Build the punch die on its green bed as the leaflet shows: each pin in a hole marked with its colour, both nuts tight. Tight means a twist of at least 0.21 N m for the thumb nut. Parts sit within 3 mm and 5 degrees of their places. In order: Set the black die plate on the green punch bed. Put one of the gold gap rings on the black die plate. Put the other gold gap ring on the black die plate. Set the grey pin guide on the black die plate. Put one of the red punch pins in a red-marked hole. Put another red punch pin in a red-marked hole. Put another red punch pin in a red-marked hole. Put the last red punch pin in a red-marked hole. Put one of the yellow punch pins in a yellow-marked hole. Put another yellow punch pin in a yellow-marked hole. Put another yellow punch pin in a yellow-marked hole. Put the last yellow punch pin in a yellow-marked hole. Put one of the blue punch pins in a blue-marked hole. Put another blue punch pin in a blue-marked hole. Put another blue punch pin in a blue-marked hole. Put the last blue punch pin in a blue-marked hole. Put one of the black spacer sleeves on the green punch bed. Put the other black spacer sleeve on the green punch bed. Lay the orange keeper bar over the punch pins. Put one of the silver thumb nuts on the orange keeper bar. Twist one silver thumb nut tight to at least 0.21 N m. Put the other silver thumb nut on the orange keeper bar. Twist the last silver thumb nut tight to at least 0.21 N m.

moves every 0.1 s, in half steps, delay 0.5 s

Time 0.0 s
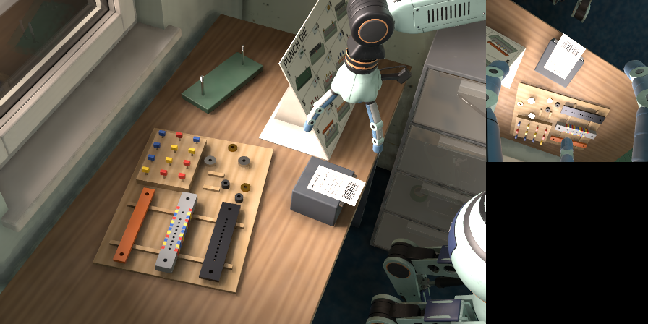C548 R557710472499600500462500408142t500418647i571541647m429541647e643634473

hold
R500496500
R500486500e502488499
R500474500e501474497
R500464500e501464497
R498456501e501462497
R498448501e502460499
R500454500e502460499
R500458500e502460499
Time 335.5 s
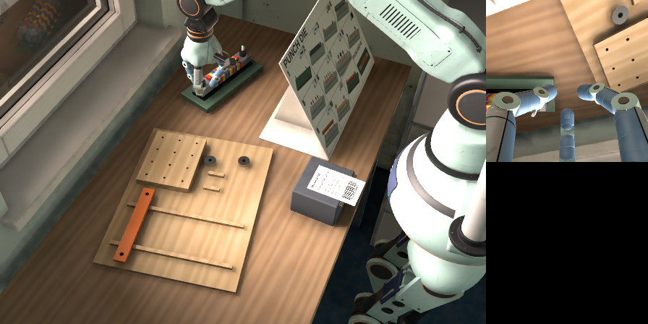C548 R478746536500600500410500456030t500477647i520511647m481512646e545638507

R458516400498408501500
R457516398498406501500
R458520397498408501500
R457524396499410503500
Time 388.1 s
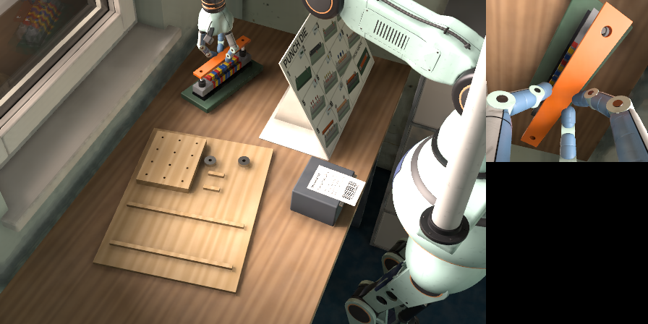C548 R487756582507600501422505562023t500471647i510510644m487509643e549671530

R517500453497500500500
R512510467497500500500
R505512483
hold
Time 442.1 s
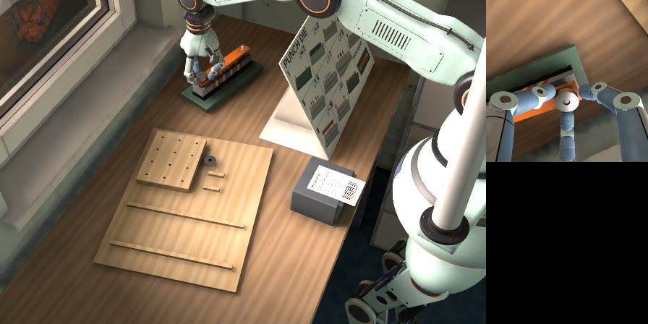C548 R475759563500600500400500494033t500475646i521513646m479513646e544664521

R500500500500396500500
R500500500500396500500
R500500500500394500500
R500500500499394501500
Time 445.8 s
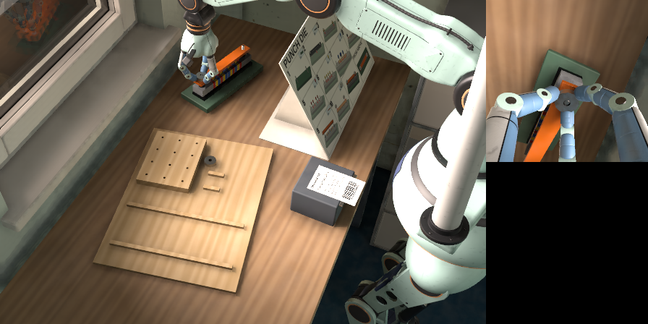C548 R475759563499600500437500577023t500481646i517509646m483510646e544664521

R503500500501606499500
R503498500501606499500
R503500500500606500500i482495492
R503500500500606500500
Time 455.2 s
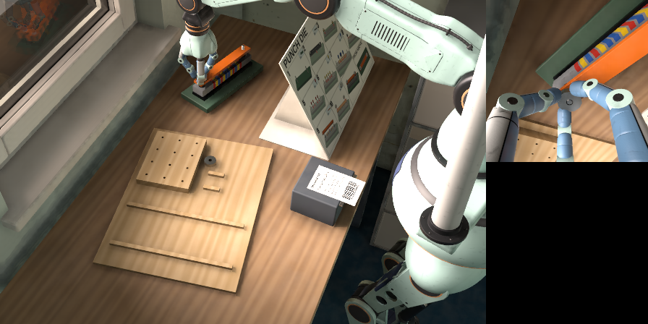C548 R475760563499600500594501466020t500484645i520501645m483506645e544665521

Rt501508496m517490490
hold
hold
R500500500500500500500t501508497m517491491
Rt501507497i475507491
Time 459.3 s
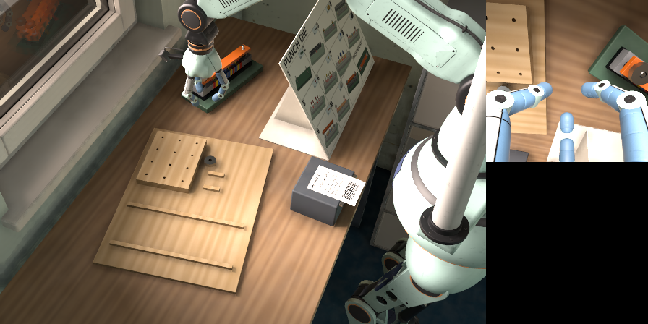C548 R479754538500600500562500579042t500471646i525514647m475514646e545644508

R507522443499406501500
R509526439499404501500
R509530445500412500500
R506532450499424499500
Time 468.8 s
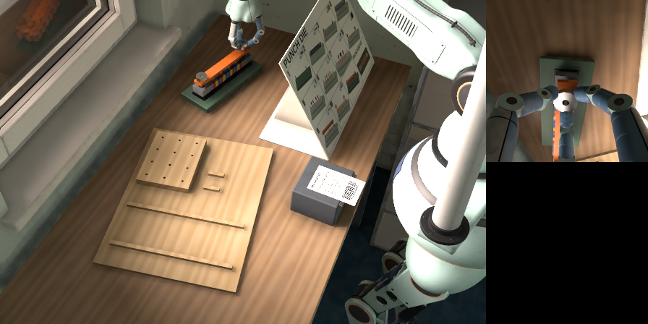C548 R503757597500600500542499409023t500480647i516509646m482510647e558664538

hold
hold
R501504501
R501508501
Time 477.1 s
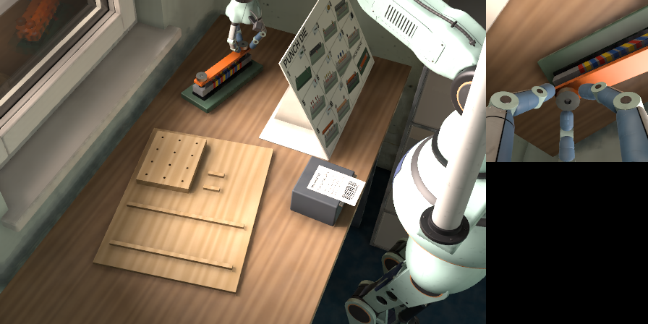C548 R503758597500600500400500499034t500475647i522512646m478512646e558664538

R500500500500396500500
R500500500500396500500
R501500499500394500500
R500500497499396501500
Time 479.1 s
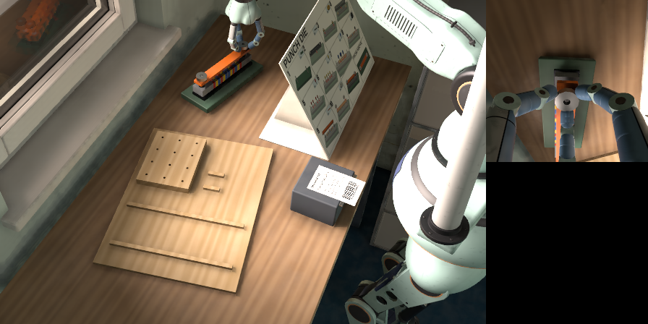C548 R503758596500600500540500408027t500478647i518510647m482511647e558664538

R499498501500604500500
R499498501500606500500i481494490
R499498501501604499500
R499498501501606499500
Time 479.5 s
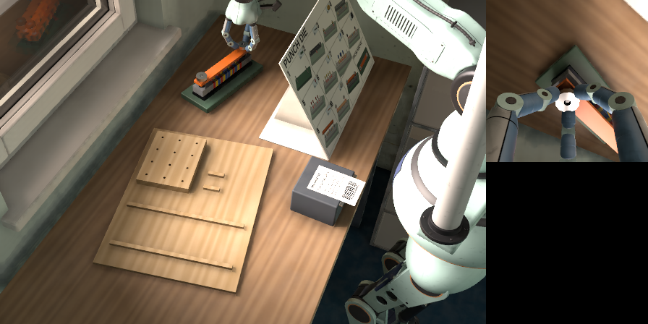C548 R503759597500600500455500411023t500482646i518508646m484512646e558664538

R499498501500606500500
R500498503501606501500
R500498503501604499500
R500498503501606499500i481495491
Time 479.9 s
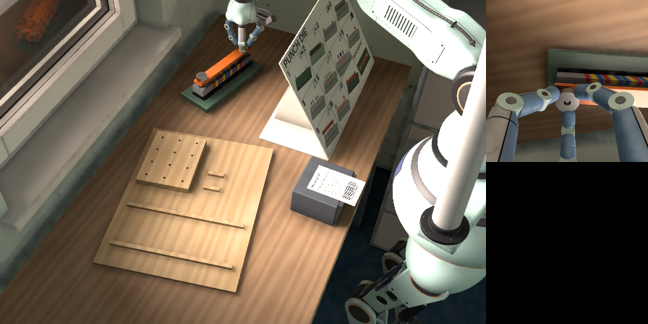C548 R503759596500600500405500468023t500481646i518508646m484511646e558664538

R500498503500604500500
R502498504501604501500
R502498504501606499500
R503498503501604499500
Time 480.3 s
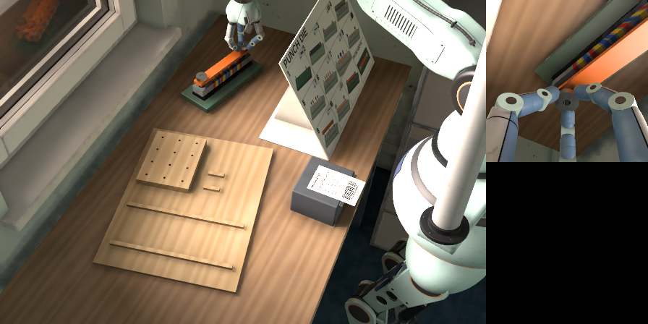C548 R503759596500600500411500545022t500481646i518508646m484511646e558664538

R503498503501604499500
R503498503501604499500
R501498501501604499500
R503498500500604500500
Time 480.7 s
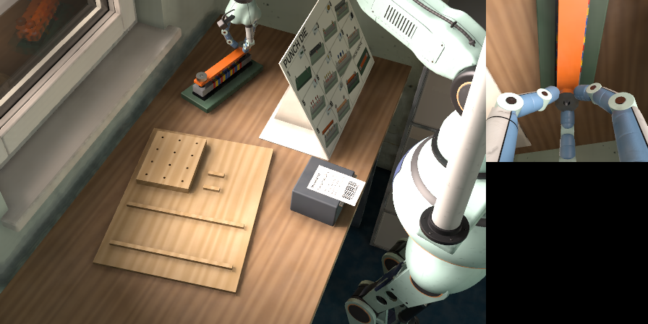C548 R502759596500600500468500595023t500481646i517508646m483511646e558664538

R503498500500606500500
R503498500501606499500
R503498500501606499500
R503498500501606499500
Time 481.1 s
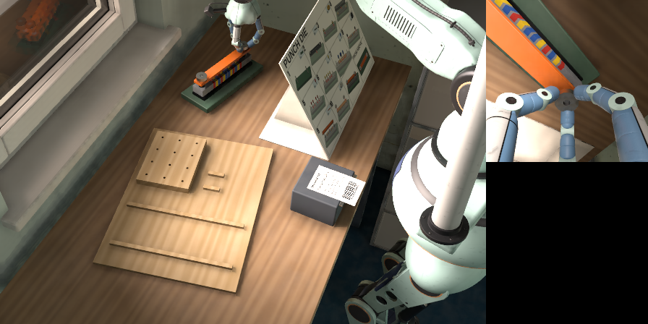C548 R502759597500600500544500590022t500481646i517508646m483510646e558664538

R501498499501606499500
R501498499501604499500t500513494i482496492
R501498499500598500500
R501498499500560500500
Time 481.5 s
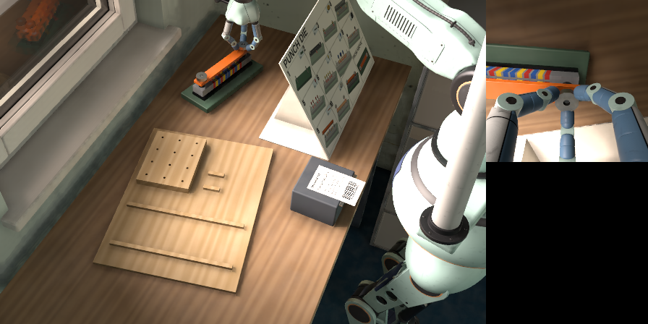C548 R502759597500600500595500532022t500481646i517508646m483511646e558664538

R501498499500524500500
hold
hold
R499498499499496499500t500510495i487496494m512492494
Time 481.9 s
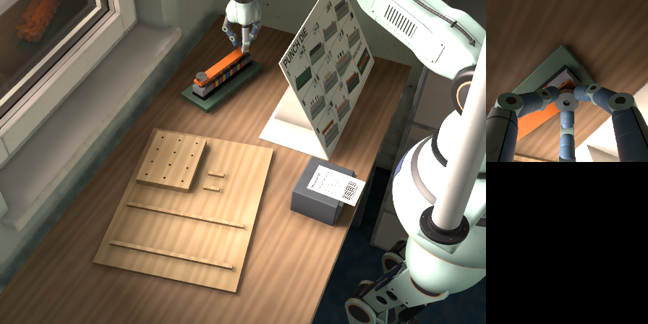C548 R503759597500600500590500457022t500481646i517509646m483510646e558664538

R499498499499488499500t500503498i495499498m504497498
R500498497500452500500t500499500i501500500m499500500
R500498497500414500500t500497500i503501500m498502500
R500500497500396500500t500497500i503501500m498502500
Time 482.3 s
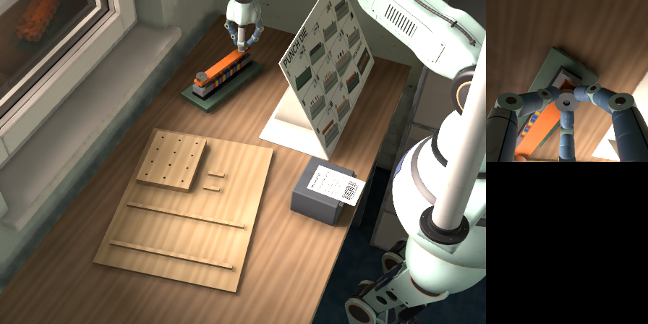C548 R503759597499600500580501440022t500481646i517509646m483510646e558663538

R500500500499392501500
R500500500499394501500m499500500
R500500500500396500500
R500500500500394500500m501500500
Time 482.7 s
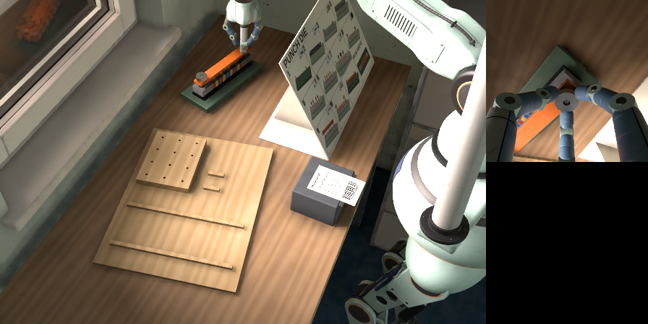C548 R503759597500600500592500460026t500479646i518509646m481510646e558664538

R500500500499396501500t500499500i501501500m500501500
R500500500499396501500m499500500
R500500500499396501500t500498500i501502500m499500500
R500500500500396500500
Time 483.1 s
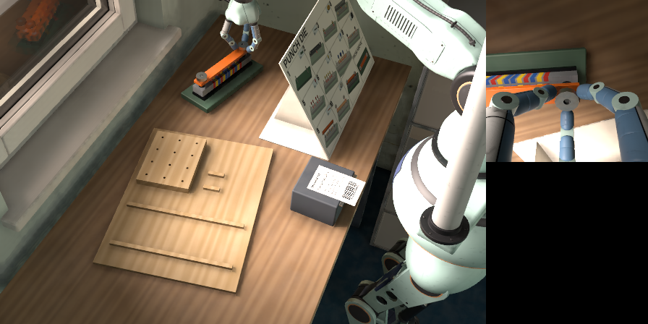C548 R503759596500600500596500529030t500477646i520511646m480512646e558664538

R501500501500394500500
R500500500499396501500m499500500
R500500500499396501500
R500500500500394500500
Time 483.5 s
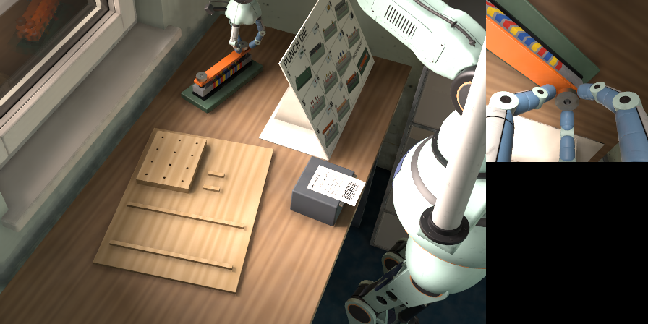C548 R503759596500600500538500592032t500476646i521511646m479512646e558664538

R500500500500396500500
R500500500499396501500
R500500500499396501500
R500500500500394500500
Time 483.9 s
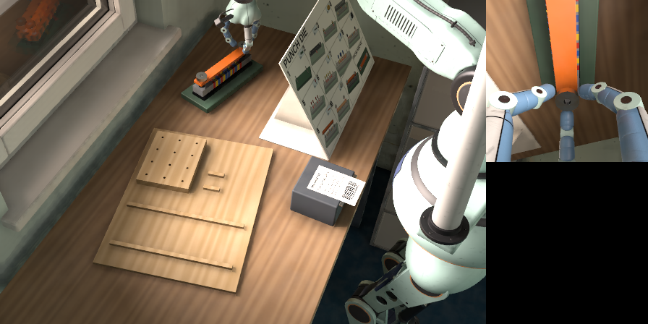C548 R503759596500600500471500596033t500475646i521512646m479512646e558664538

R500500500500392500500
R500500500500394500500
R500500500500398500500
R500500500500394500500
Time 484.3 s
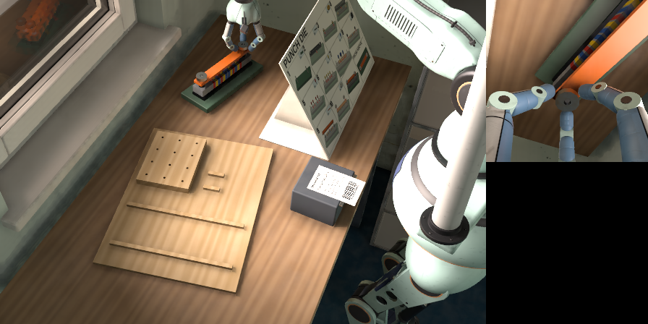C548 R503759596500600500408500539034t500475646i521513646m478512646e558664538

R500500500499394501500
R500500500499396501500
R500500500500396500500
R500500500500396500500
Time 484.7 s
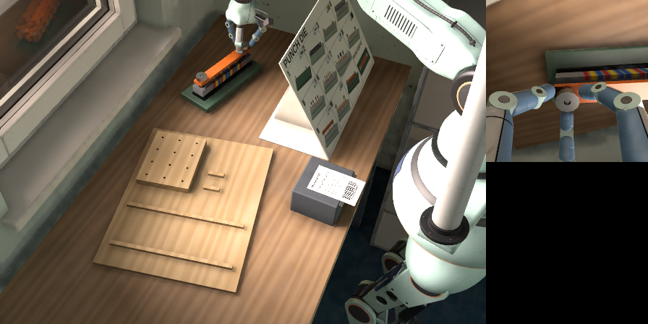C548 R503759596500600500408500461034t500475646i521513646m478512646e558664538

R500500500500396500500
R500500500499394501500
R499500499499402501500
R500500500500440500500
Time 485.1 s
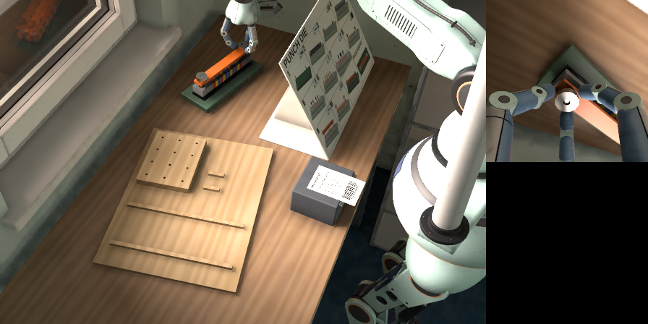C548 R503759596500600500463500407034t500475646i521513646m478512646e558664538

R500500500500478500500
hold
hold
R500500500500504500500t500504500i497498500m504498500
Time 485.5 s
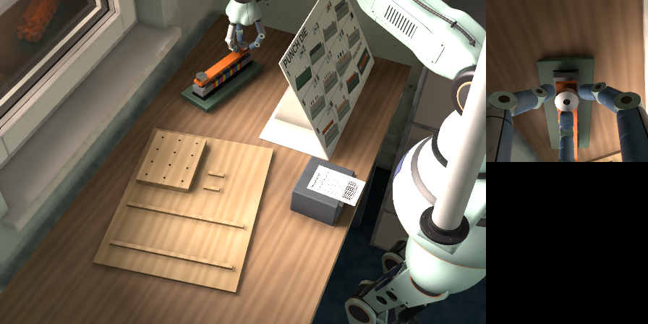C548 R503759596500600500539500408034t500475646i521513646m478512646e558664538

R500500500500506500500
R500500500500506500500
R500500500500512500500i497498500m504498500
R500500500500546500500t500499500i497498500m504498500
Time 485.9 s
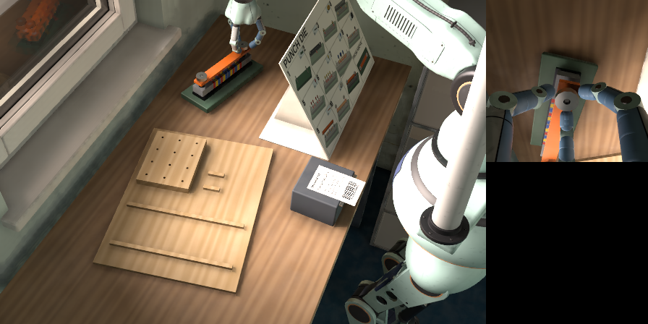C548 R503759596500600500555500417034t500475646i521513646m478512646e558664538

R500500500501584499500t500500501i499500500m501500500
R500500500501602499500t500505498i493497497m506496497
R500500500500604500500t500511495i487494493m513492492
R499500501500604500500t500514494i483491491m517489490
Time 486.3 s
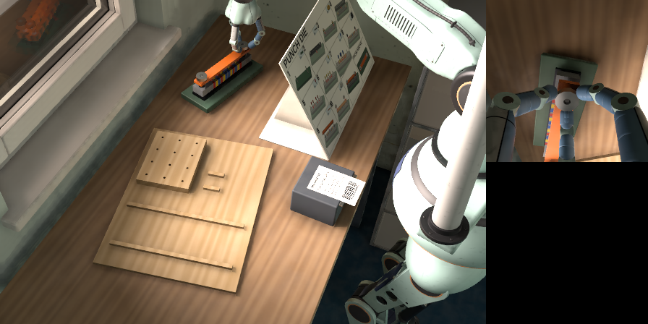C548 R502759596500600500552500414027t500478646i519511646m481510646e558664538

R500500503501606499500m515489491
R501498501501604499500t500512495
R501498501501606499500m513487492
R501500501500606500500
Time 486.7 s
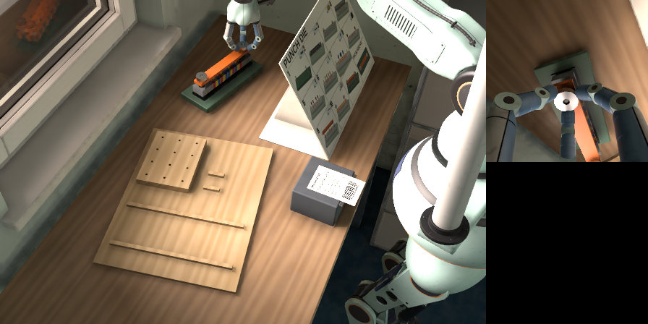C548 R503759596500600500493500400025t500479646i518509646m484511646e558664538

R501498501500606500500
R501498501500606500500
R501500501501604499500
R501500501501606499500
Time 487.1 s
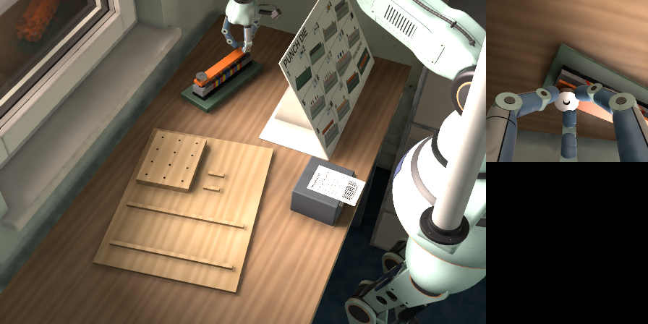C548 R502759596500600500425500434023t500480646i517509646m485512646e558664538

R501498501500606500500
R503498500500604500500
R503500500500606500500
R503500500501604499500
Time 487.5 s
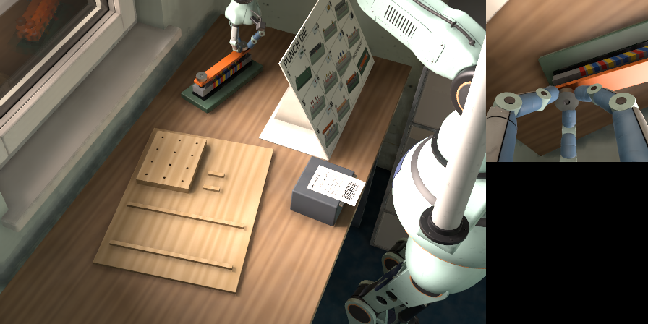C548 R502759596500600500400500506023t500480646i517509646m485512646e558664538

R503498500501606499500
R503500500500606500500
R501500499500606500500
R501498499500606500500
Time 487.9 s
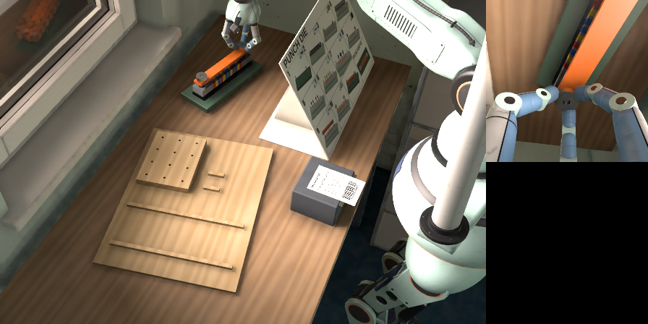C548 R502759597500600500434500575023t500480646i517509646m485512646e558664538

R501500499500604500500
R501500499500604497500m512487492
R501498499500606497500
R500500500500606500500
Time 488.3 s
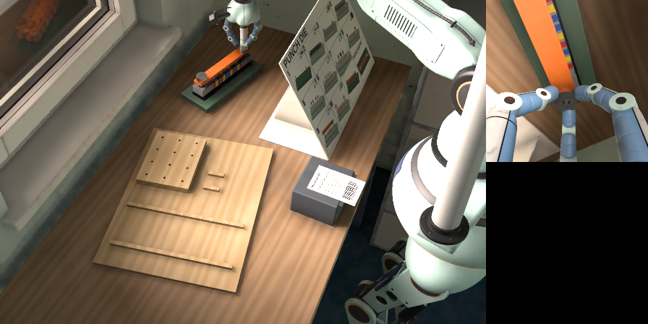C548 R503759597500600500507500600023t500480646i517509646m485511646e558664538

R499500499500604500500
R499498499501604499500
R499500499501604499500
R499500499501606499500
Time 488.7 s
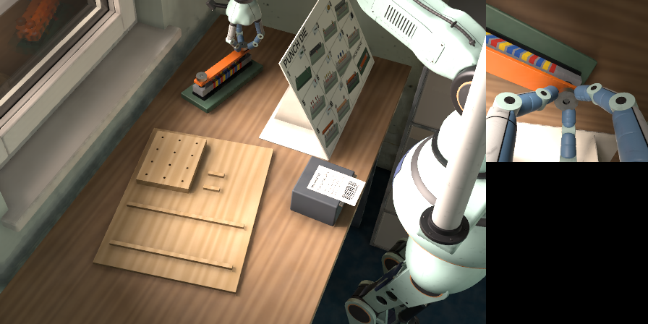C548 R503759597500600500568500573023t500480646i517509646m485511646e558664538

R499498499500598500500
R500500500500562500500
hold
hold
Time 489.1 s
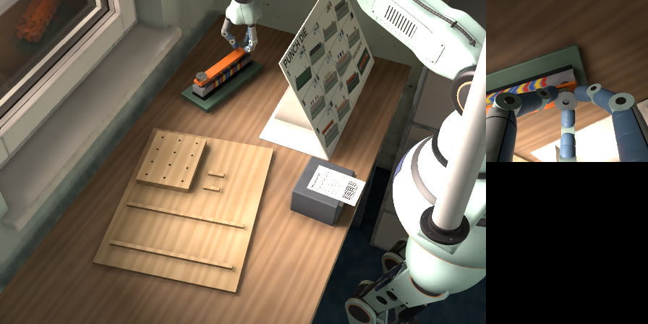C548 R503759597500600500600500494022t500480646i517509645m485511646e558664538

R499498501500500500500
hold
Rt500509496i489493495m510490494
R499500499500498500500t500503498i496498498m504496498
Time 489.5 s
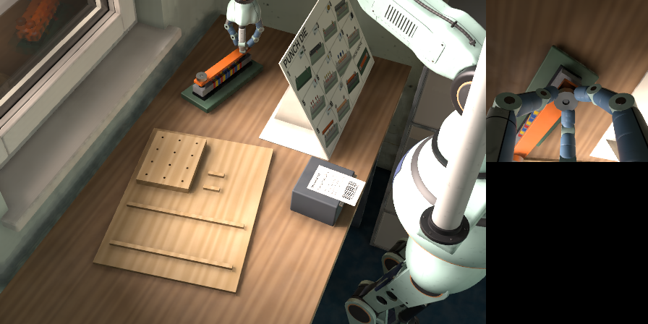C548 R503759596500600500581500442022t500480646i517509645m485511646e558664538

R500500500500488500500t500499500i501500500m499500500
R499500501500452500500t500497500i503501500m497502500
R499500501500416500500i502501500
R499500499500400500500
R501500499499396501500
R500500500499396501500
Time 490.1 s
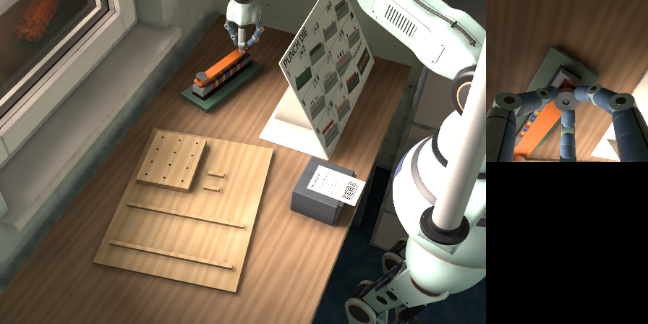C548 R503759596500600500581500441023t500479646i517509646m484511646e558664538

R500500500500394500500
R500500500500396500500
R500500500499396501500m499500500
R500500500499394501500i501501500m498500500
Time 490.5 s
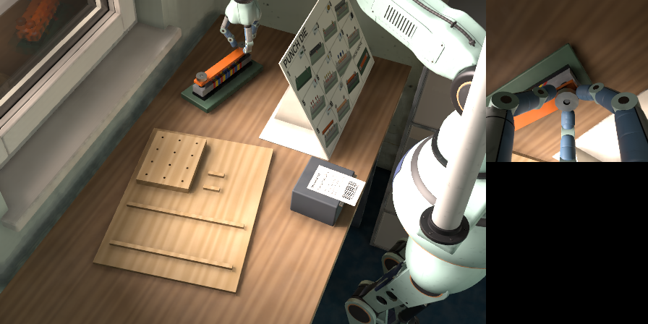C548 R503759597500600500598500480029t500477646i519511646m481512646e558664538

R500500500499394501500t500499500
R500500500500394500500i501501500
R500500500500396500500m499500500
R500500500499396501500i501500500
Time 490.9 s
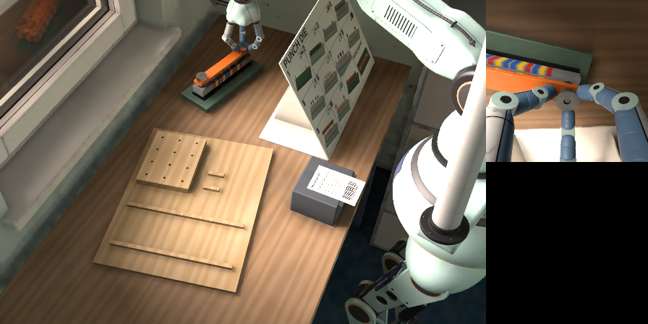C548 R503759596500600500578500563030t500476646i519511646m481513646e558664538

R500500500499396501500
R500500500500396500500
R500500500500396500500t500499501
R500500500500396500500
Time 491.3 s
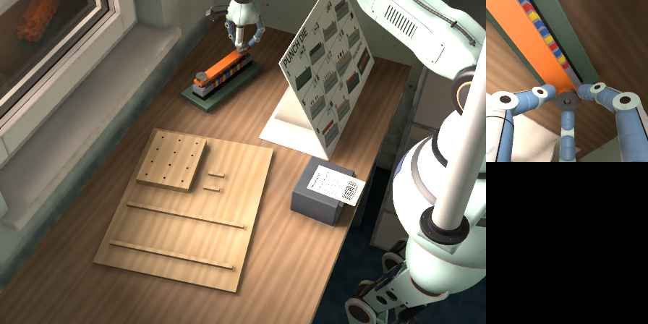C548 R503759596500600500510500599032t500476646i520512646m480513646e558664538

R500500500499394501500m499500500
R500500500499396501500
R500500500500396500500
R500500500500394500500
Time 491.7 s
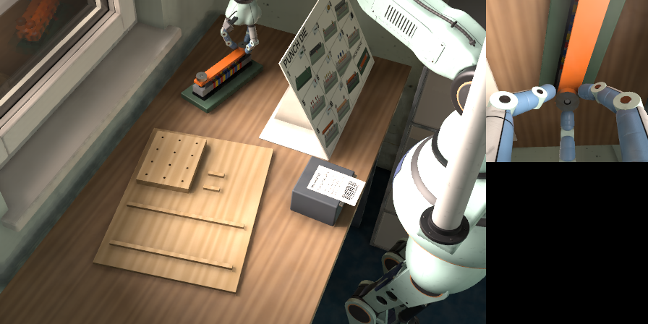C548 R503759596500600500437500577033t500476646i521512646m479513646e558664538

R499500501500392500500
R500500500500394500500
R500500500500396500500
R500500500499394501500
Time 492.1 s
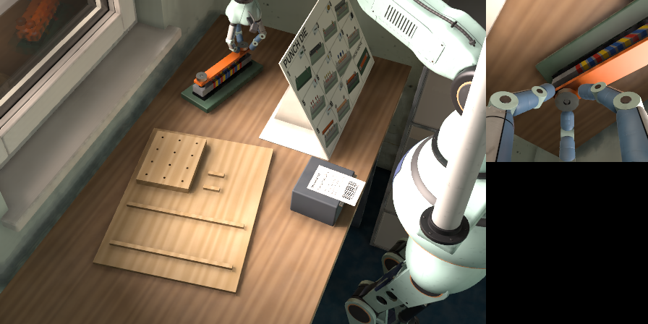C548 R503759596500600500401500510034t500474647i521512646m479513646e558664538

R500500500499394501500
R500500500500394500500
R500500500500396500500
R500500500499394501500
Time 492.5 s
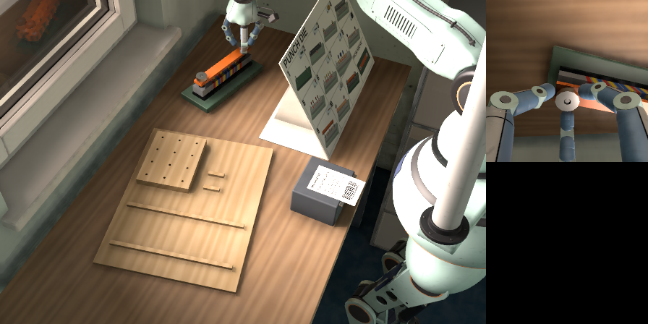C548 R503759596500600500423500436034t500474647i521512646m478513646e558664538

R500500500499402501500
R500500500500440500500
R500500500500478500500
hold
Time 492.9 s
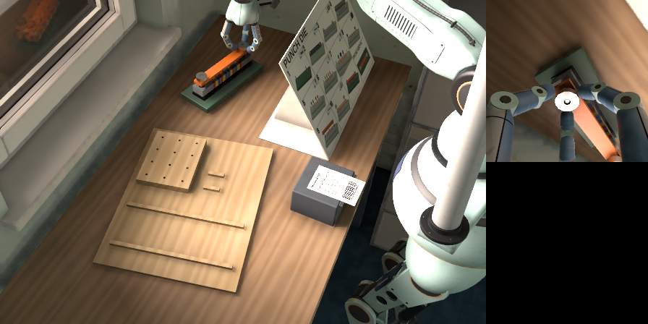C548 R503759597500600500490500400034t500474647i521512646m478513646e558664538

R500500500
Rt500506500i497498501m503498501
R500500500500502500500
R500500500500504500500t500506499i496498500m504498500
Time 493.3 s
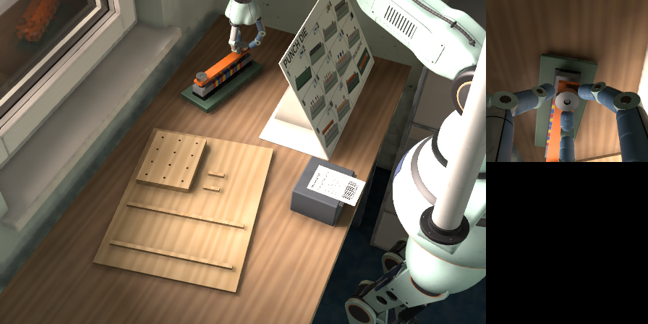C548 R502759597500600500553500415034t500474647i521512646m478513646e558665538

R500500500500506500500t500501500i495497500m505497500
R500500500500512500500i499500500m505497500
R501500499501546499500t500502499i498499499m502499499
R500502500501584499500t500508497i491496496m507495496
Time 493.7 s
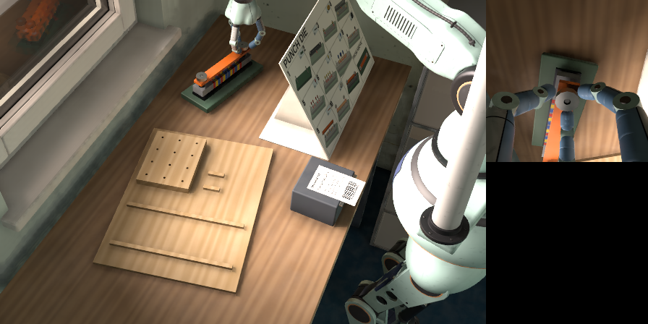C548 R502759596500600500554500416031t500477647i520511647m479512647e558665538

R500502500500602500500t500513494i484492492m513491492
R500500500500602500500t500516493i480490490m517488490
R500500500501604499500i481491490
R497500500501604499500t500514494
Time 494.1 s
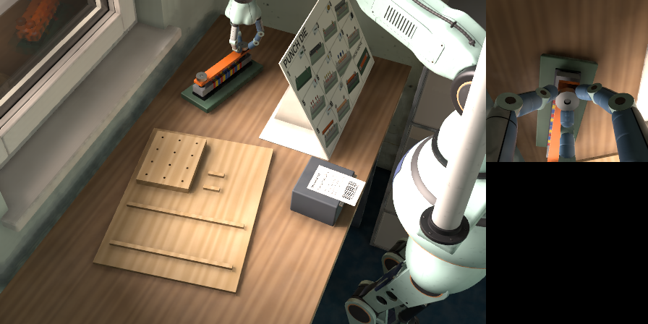C548 R502759597500600500546500411026t500479647i519510648m483511648e558665538

R497500500500606500500i482492490
R499500501500606500500m516488490
R499500501501604499500
R499500501501604499500
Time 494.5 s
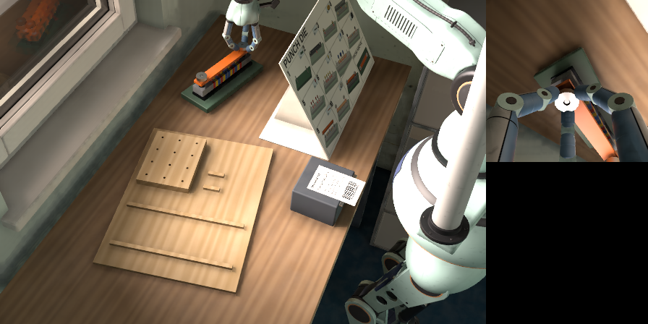C548 R503759596500600500474500403023t500481646i517508646m484511647e558664538

R500500500500606500500
R500500500500604500500
R499500501500604500500
R500500500501606499500i481494490m515487490
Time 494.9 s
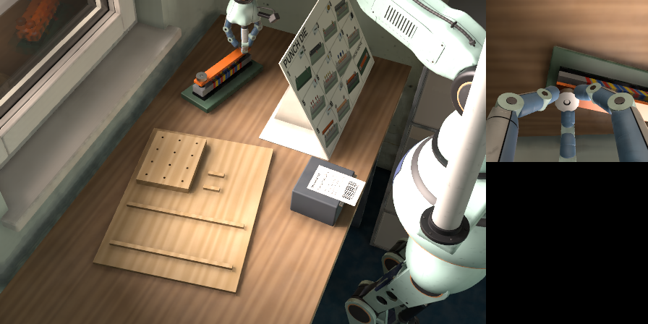C548 R503759596500600500413500450022t500481646i518508646m484511646e558664538

R501498501501604499500
R501498501500604500500
R501500501500604500500
R501500501501604499500
